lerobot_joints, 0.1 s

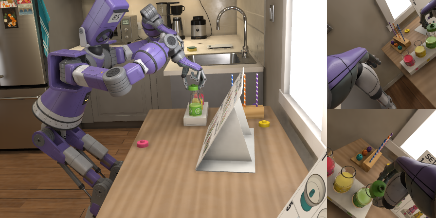R joints 118 31 -63 96 -120 87 -138, 612 -71 174, 0 0 -100, 97 26 0, 38, tips 15 18 124, 24 71 125, 6 71 125, -10 43 56. L joints 127 55 -43 125 84 -115 61, 434 210 296, 0 0 -100, -100 0 0, 96, tips 15 12 123, 21 -106 124, 4 -106 125, -13 -107 122. Torso joints 305. Base. Camera 953 -1632 548, -29 92 -28, 96 28 -6
{"right_j1.pos": 118.1, "right_j2.pos": 31.4, "right_j3.pos": -63.2, "right_j4.pos": 95.7, "right_j5.pos": -119.7, "right_j6.pos": 87.1, "right_j7.pos": -137.9, "right_grip.pos": 39, "right_thumb_x.pos": 14.8, "right_thumb_y.pos": 18.4, "right_thumb_z.pos": 124.2, "right_index_x.pos": 24.2, "right_index_y.pos": 71.4, "right_index_z.pos": 125.3, "right_middle_x.pos": 6.1, "right_middle_y.pos": 70.7, "right_middle_z.pos": 125.0, "right_ring_x.pos": -10.0, "right_ring_y.pos": 42.8, "right_ring_z.pos": 55.6, "left_j1.pos": 127.2, "left_j2.pos": 55.4, "left_j3.pos": -42.7, "left_j4.pos": 125.1, "left_j5.pos": 84.3, "left_j6.pos": -115.3, "left_j7.pos": 60.5, "left_grip.pos": 100, "left_thumb_x.pos": 15.0, "left_thumb_y.pos": 12.0, "left_thumb_z.pos": 123.1, "left_index_x.pos": 21.1, "left_index_y.pos": -105.7, "left_index_z.pos": 124.2, "left_middle_x.pos": 4.0, "left_middle_y.pos": -106.2, "left_middle_z.pos": 125.3, "left_ring_x.pos": -12.5, "left_ring_y.pos": -106.9, "left_ring_z.pos": 121.5, "t1.pos": 305.0, "forward.pos": 0.0, "left.pos": 0.0, "turn_left.pos": 0.0}

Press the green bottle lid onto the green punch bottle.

{"right_j1.pos": 117.2, "right_j2.pos": 30.5, "right_j3.pos": -64.1, "right_j4.pos": 95.7, "right_j5.pos": -121.1, "right_j6.pos": 86.2, "right_j7.pos": -136.9, "right_grip.pos": 24, "right_thumb_x.pos": 17.2, "right_thumb_y.pos": 50.8, "right_thumb_z.pos": 114.2, "right_index_x.pos": 21.9, "right_index_y.pos": 56.3, "right_index_z.pos": 121.6, "right_middle_x.pos": 5.8, "right_middle_y.pos": 53.7, "right_middle_z.pos": 118.9, "right_ring_x.pos": -9.9, "right_ring_y.pos": 42.4, "right_ring_z.pos": 55.9, "left_j1.pos": 127.2, "left_j2.pos": 55.4, "left_j3.pos": -42.6, "left_j4.pos": 125.1, "left_j5.pos": 84.3, "left_j6.pos": -115.2, "left_j7.pos": 60.5, "left_grip.pos": 100, "left_thumb_x.pos": 15.0, "left_thumb_y.pos": 12.0, "left_thumb_z.pos": 123.1, "left_index_x.pos": 21.1, "left_index_y.pos": -105.7, "left_index_z.pos": 124.2, "left_middle_x.pos": 4.0, "left_middle_y.pos": -106.2, "left_middle_z.pos": 125.3, "left_ring_x.pos": -12.5, "left_ring_y.pos": -106.9, "left_ring_z.pos": 121.5, "t1.pos": 305.0, "forward.pos": 0.0, "left.pos": 0.0, "turn_left.pos": 0.0}
